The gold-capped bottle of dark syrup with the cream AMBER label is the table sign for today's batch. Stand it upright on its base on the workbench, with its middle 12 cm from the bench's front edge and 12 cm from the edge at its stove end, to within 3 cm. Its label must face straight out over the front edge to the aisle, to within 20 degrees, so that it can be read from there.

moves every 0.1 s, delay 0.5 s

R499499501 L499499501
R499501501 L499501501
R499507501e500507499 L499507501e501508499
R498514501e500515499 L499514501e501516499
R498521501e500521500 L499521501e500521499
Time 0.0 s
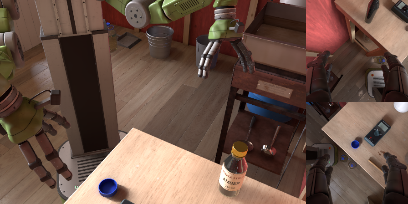C538 R448618354539592508524498403126t518426647i518574647m482574647r482426647e400593416 L554618431507589454402497479126t518574647i518426647m482426647r482574647e490597495

R499525501e500523501 L499525500e499523500
R499525501e500523500 L499525501e499524500
R499522501e500522500 L499522501e500523500
R499521501e500521500 L499521501e500522499
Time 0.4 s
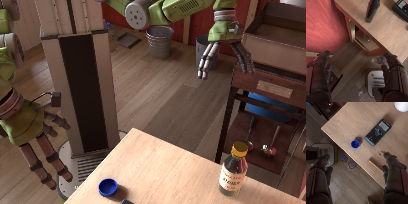C538 R447621354539592508524498403126t518426647i518574647m482574647r482426647e400594416 L554620431507589454402497479126t518574647i518426647m482426647r482574647e490598495

R499520502e500521500 L499520501e501521499
R499519501e500521499 L499519501e501521499
R499520501e500521499 L499520501e501522499
R499520501e500521499 L499521501e501522499
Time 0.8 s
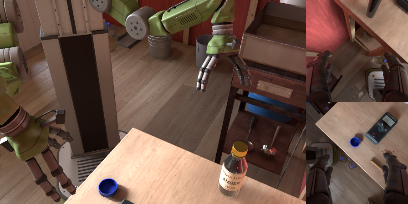C538 R447631354539592508524498403126t518426647i518574647m482574647r482426647e400604416 L554631431507589454402497479126t518574647i518426647m482426647r482574647e490608495

R499519501e500520499 L499519500e501521499
R499514501e501517498 L499514501e502518499
R499507501e500510498 L499506501e502510499
hold
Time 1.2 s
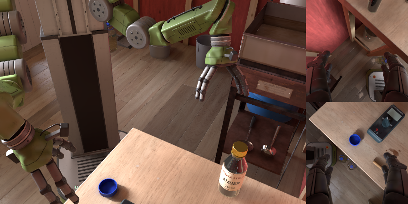C538 R447641354539592508524498403126t518426647i518574647m482574647r482426647e400613416 L554640431507589454402497479126t518574647i518426647m482426647r482574647e490618495

hold
hold
hold
L504498493499498499500t500499500i500501500m500501500r500499500
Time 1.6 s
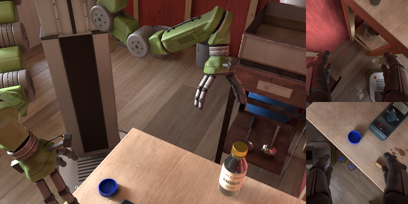C538 R447648354539592508524498403126t518426647i518574647m482574647r482426647e400622416 L554648431507589454402497479126t518574647i518426647m482426647r482574647e490627495

R499499501 L510496483498496498500t500496501i500507502m500507502r500493502
L514493472496493497500t500485504i500522506m500522506r500478506
L513488464495490496500t500496500i500503500m500503500r500497500
L506483457493487495500t500494501i500510502m500510502r500490502
L497479453492485493500t500506497i500491496m500491496r500509496
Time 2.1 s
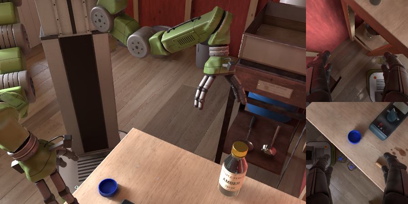C538 R447648354539592508524498403126t518426647i518574647m482574647r482426647e400623416 L554648431507589454402497479126t518574647i518426647m482426647r482574647e490627495

L484476455491484493500t500499500i500501500m500501500r500499500
L474475460491483493500t500488501i500517501m500517501r500483501
L467476466491483493500t500498500i500498499m500498499r500502499
L462477469491484493500t500491500i500508501m500508501r500492501e482505491
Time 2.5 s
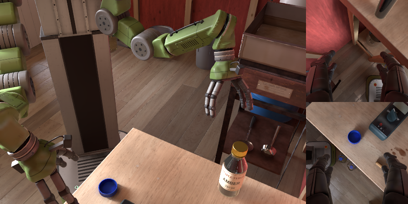C538 R448648354539592508524498403126t518426647i518574647m482574647r482426647e400622416 L559645419515586451405499469108t518564649i518439650m482439650r482561650e494627490

L457479471491484493500t500505498i500490497m500490497r500510497e482505488
L455481471491485494500t500502498i500495497m500495497
L459485472493487495500t500501499i500496498m500496498r500504498
L466492475494490496500t500492500i500508500m500508500r500491500
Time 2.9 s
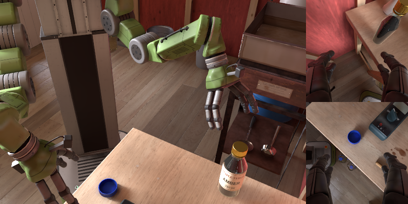C538 R448648354539592508524498403126t518426647i518574647m482574647r482426647e400623416 L554636400534578448415502448109t518564648i518439649m482439649r482561649e491627484

L481502478496493497500t500499500i500502499m500502499r500498499
L496508483498496498500i500500499m500500499
L502507491
hold
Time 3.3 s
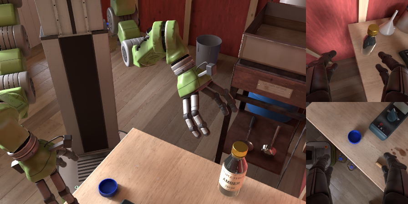C538 R447648354539592508524498403126t518426647i518574647m482574647r482426647e401623416 L537627387554567449430502429106t518561647i518439648m482439648r482561648e483629479

Li500499500m500499500
hold
hold
hold
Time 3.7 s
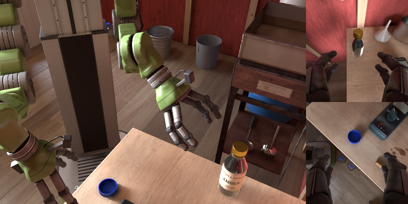C538 R447648354539592508524498403126t518426647i518574647m482574647r482426647e401623416 L529626377563562452439501421102t518559647i518441647m482441647r482559647e479628472

hold
hold
hold
L507505497
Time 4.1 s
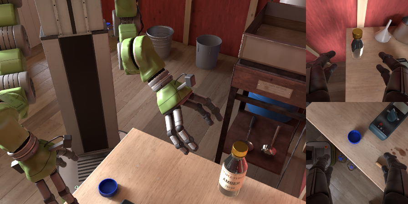C538 R447648354539592508524498403126t518426647i518574647m482574647r482426647e401623416 L529627376563561452439500421105t518561647i518439646m482439646r482560647e480628472

L515511491
L520516486
L523520484t500497500i500503500m500503500r500497500
L522520485t500496500i500507501m500506501r500494501
L519518487t500485501i500522501m500522501r500478501
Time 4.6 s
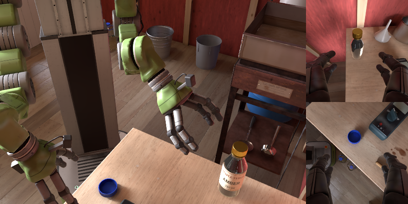C538 R447648354539592508524498403126t518426647i518574647m482574647r482426647e401623416 L529627376562561452439500421106t518561647i518439646m482439646r482560647e480628472

L516514489t500497500i500504500m500504500r500496500
L513512491t500494499i500504499m500505499r500495499
L510509493t500496499i500503499m500503499r500497499
L507507496t500493500i500504500m500504500r500496500
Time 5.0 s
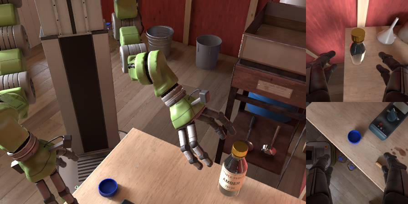C538 R447648354539592508524498403126t518426647i518574647m482574647r482426647e401623416 L538635370563562452439501421103t518559647i518440646m482440646r482559646e483629468

L503503498t500492500i500505500m500505500r500495500
Lt500498500i500504500m500504500r500496500
Lt500499500
Lt500499500i500505500m500505500r500495500
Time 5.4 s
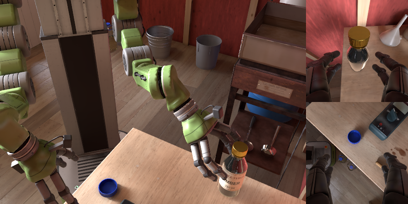C538 R447648354539592508524498403126t518426647i518574647m482574647r482426647e401623416 L545642364562562452439501421085t518551647i518450647m482450647r482549647e486629465

Lt500496500i500505500m500505500r500495500
Lt500495500i500505500m500505500r500495500
Lt500495500i500505500m500505500r500495500
Lt500495500i500505500m500505500r500495500
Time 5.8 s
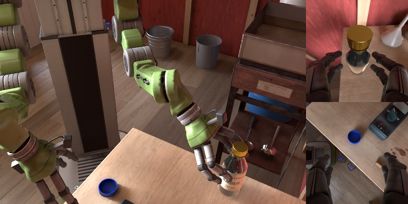C538 R447648354539592508524498403126t518426647i518574647m482574647r482426647e401623416 L547643363562562452439500421072t518544647i518456647m482456647r482544647e487629464

Lt500495500i500505500m500505500r500495500
Lt500495500i500505500m500505500r500495500
Lt500495500i500505500m500505500r500495500
Lt500501500i500505500m500505500r500495500
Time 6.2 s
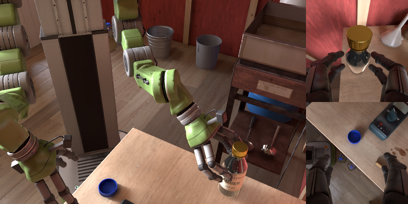C538 R447648354539592508524498403126t518426647i518574647m482574647r482426647e401623416 L547643363562562452439500421063t518540647i518461647m482461647r482538647e487629464

Lt500501500i500500499m500505500r500495500
Lm500505500r500499500
Lm500505500
Li500500501m500501500
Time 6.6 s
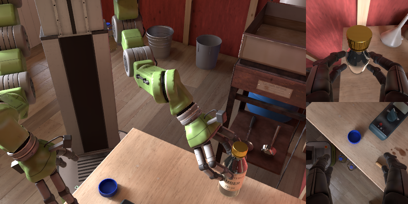C538 R447648354539592508524498403126t518426647i518574647m482574647r482426647e401623416 L546643363562562452439500421054t518536647i518466647m482467647r482533647e487629464

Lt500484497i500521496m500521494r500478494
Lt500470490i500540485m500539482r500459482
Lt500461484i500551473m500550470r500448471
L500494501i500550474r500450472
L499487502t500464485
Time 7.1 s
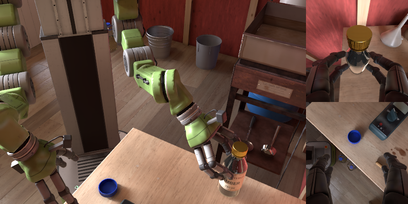C538 R447648354539592508524498403126t518426647i518574647m482574647r482426647e401623416 L547643363562562452439500421055t518537647i518466646m482472647r482532647e486629464

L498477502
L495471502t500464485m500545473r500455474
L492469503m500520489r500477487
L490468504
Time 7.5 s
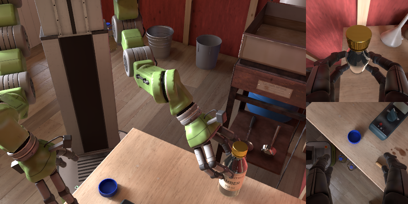C538 R447648354539592508524498403126t518426647i518574647m482574647r482426647e401623416 L546643363562562452439500421049t519533646i518468646m482473647r482529646e486629464

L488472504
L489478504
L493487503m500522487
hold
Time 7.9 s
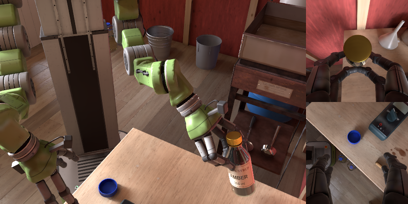C538 R448648354539592508524498403126t518426647i518574647m482574647r482426647e401623416 L546635364562562452439500421049t519533646i518468646m482497637r482506637e487626463

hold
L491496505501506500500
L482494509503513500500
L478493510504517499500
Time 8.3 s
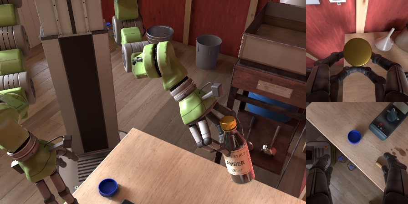C538 R447648354539592508524498403126t518426647i518574647m482574647r482426647e401623416 L541625365562562452439500421049t519533646i518468646m482496638r482506639e486623461

L479493510505517499500
L481494509505517500500
L483495507505517500500
L484496507505518500500
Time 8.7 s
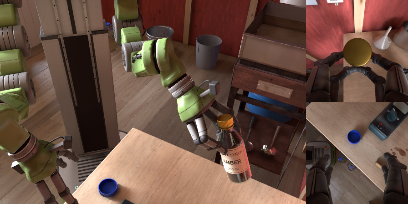C538 R448648354539592508524498403126t518426647i518574647m482574647r482426647e401623416 L539624366559563449434501425049t519533646i518468646m482496638r482506639e485623462

L484496508505518500500
L484496508505517500500
L484496507505517500500
L484497507505517501500
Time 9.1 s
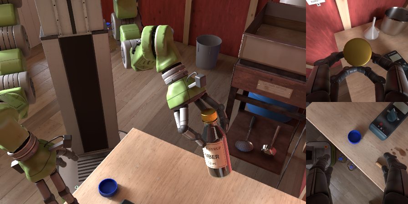C538 R447648354539592508524498403126t518426647i518574647m482574647r482426647e401623416 L530622369545567441417507444049t519533646i518468646m482496638r482506639e484623468

L485497507505518501500
L485497507505518500500
L485498507505517500500
Re500498499 L485498506505517500500e505495495
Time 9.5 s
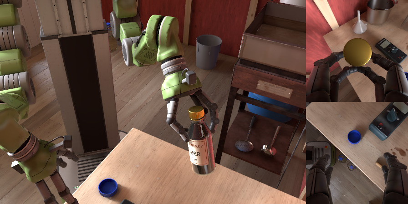C538 R448648354539592508524498403126t518426647i518574647m482574647r482426647e401623416 L523622372529572437406510468049t519533646i518468646m482496638r482506639e485622471

L485498506505518501500
L485499506505518501500
L485500507505517500500
L485500507505517500500
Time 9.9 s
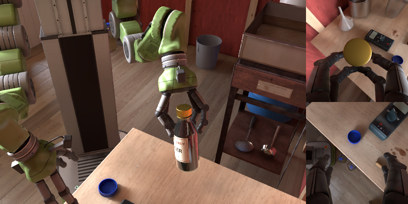C538 R448648354539592508524498403126t518426647i518574647m482574647r482426647e401623416 L517622374513577437401511494049t519533646i518468646m482496638r482506639e487620472

L484501506505517501500
L484503506505517501500
L484504506505518500500
L485506506505518500500
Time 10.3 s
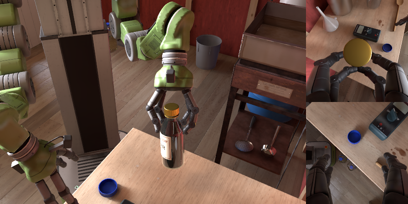C538 R448648354539592508524498403126t518426647i518574647m482574647r482426647e401623416 L510623377497582443403510521049t519533646i518468646m482496639r482506639e488617471

L485508506505517501500
L487512505505517501500
L489515505505516500500
L493516503504512500500
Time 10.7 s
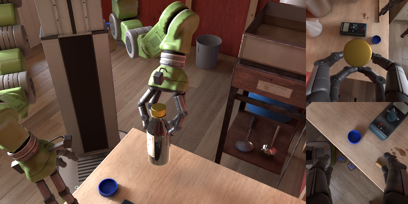C538 R447648354539592508524498403126t518426647i518574647m482574647r482426647e401623416 L503625379483586452411508545049t519533646i518468646m482496639r482506639e489613469

L496514502502507501500
L498507502
L499501502500501500500
hold
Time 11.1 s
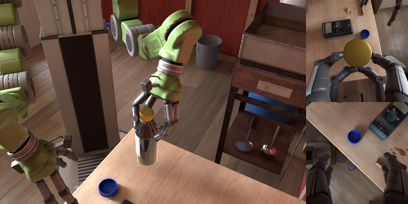C538 R447648354539592508524498403126t518426647i518574647m482574647r482426647e401623416 L497630381472589465426503567049t519533646i518468646m482496639r482506639e490611467

hold
hold
hold
L499502501500500500500i501550474m500522486
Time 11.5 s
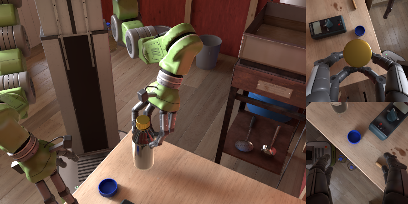C538 R448648354539592508524498403126t518426647i518574647m482574647r482426647e401623416 L496636382469590471432500574049t519533646i518468646m482496639r482506639e490611466

Re500498499 L499506501501500499500i501550474e500507496
L499508502501500498500i501550474
L499506501501500499500i501550474
L499505501i501550474
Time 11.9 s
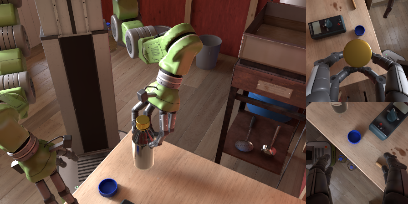C538 R447648354539592508524498403126t518426647i518574647m482574647r482426647e401623416 L496636382469591471433500574049t519533646i518468646m482496639r482506639e490611466

L500503501i501550474
L500500502i501550474
Li501550474
Li501550474
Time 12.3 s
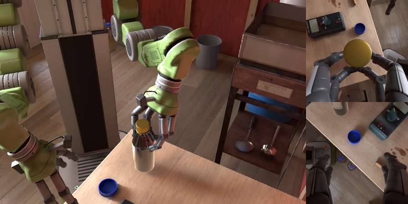C538 R447648354539592508524498403126t518426647i518574647m482574647r482426647e400623416 L496639382470591473433501574049t519533646i518468646m482496639r482506639e489614465

Li501550474
L499501501500500499500t500472491i501540483m500517490r500482490
Lt500490498i500515497m500506497r500493497
Lt500501500i500500501m500500501r500500501
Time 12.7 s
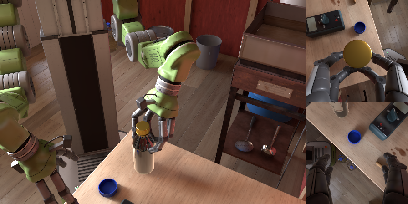C538 R447648354539592508524498403126t518426647i518574647m482574647r482426647e400623416 L496640382470592473433500574049t519533646i518468646m482497639r482506639e489614465

Lt500501500i500499500m500499500r500501500
Lt500501500i500498500m500499500r500502500
Lt500501500i500498500m500499500
Lt500505500i500495500m500492502r500509502
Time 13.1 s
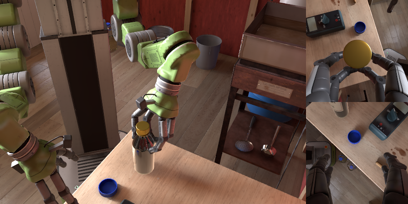C538 R447648354539592508524498403126t518426647i518574647m482574647r482426647e400623416 L496641382471592473433501574049t519533646i518468646m482496639r482507640e489615465

Lt500512500i500490500m500476505r500528505
Lt499513500m500465506r500539505
Lt499507501i500495500m500470505
Lt500499500i500499500m500483502r500513501
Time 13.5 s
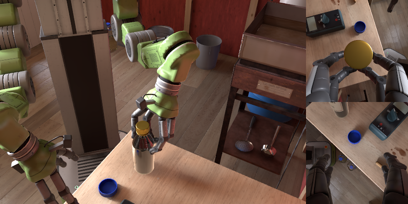C538 R447648354539592508524498403126t518426647i518574647m482574647r482426647e400623416 L496641382471592473433501574054t519536646i518466647m482494640r482509640e489615465

Lt500495501i500501500r500501501
Lt500495500m500498500r500497501
hold
L500498501t500502500i500496500m500495500r500503500
